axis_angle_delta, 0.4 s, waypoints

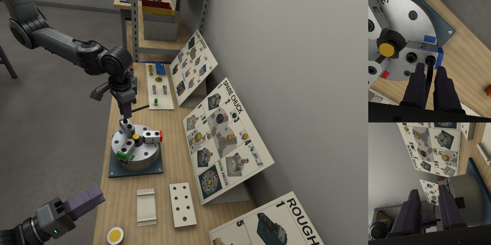R 280 -200 140, 84 54 0, 0 0 -100, 28. L 330 95 167, 5 3 -100, -53 85 0, 17. Base. Camera 404 -433 663, 20 68 -70, 98 -13 15

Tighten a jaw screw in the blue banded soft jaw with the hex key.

right position: 0.0 0.0 0.0
left position: -1.8 -1.3 0.0; rotation: 0.95 -0.30 0.00 1.8
base: 0.0 0.0 0.0
